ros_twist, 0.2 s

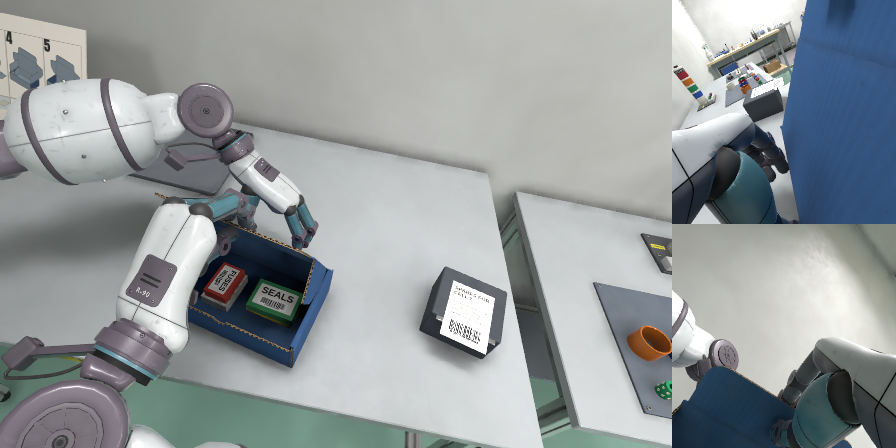R 677 13 248, 86 9 -50, 50 5 87, 2, tips 22 43 153, 30 65 155, 6 66 154. L 803 33 67, -13 -12 -98, -22 97 -9, 60, tips 22 -18 153, 30 -98 154, 6 -98 155. Base. Camera 454 -207 599, 63 23 -74, 46 -88 13

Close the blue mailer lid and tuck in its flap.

right_twist: {linear: {x: -0.016, y: -0.007, z: -0.022}, angular: {x: 0.02, y: -0.57, z: 0.00}}
right_gripper: {position: 0.000}
right_thumb: {thumb_x: 0.015, thumb_y: 0.118, thumb_z: -0.061}
right_index: {index_x: -0.009, index_y: -0.082, index_z: -0.042}
right_middle: {middle_x: 0.005, middle_y: -0.042, middle_z: -0.021}
left_twist: {linear: {x: 0.000, y: 0.000, z: 0.000}, angular: {x: 0.00, y: 0.00, z: 0.00}}
left_gripper: {position: 0.060}
left_thumb: {thumb_x: -0.003, thumb_y: 0.003, thumb_z: 0.006}
left_index: {index_x: 0.000, index_y: 0.000, index_z: 0.000}
left_middle: {middle_x: 0.000, middle_y: 0.000, middle_z: 0.000}
cmd_vel: {linear: {x: 0.000, y: 0.000}, angular: {z: 0.00}}
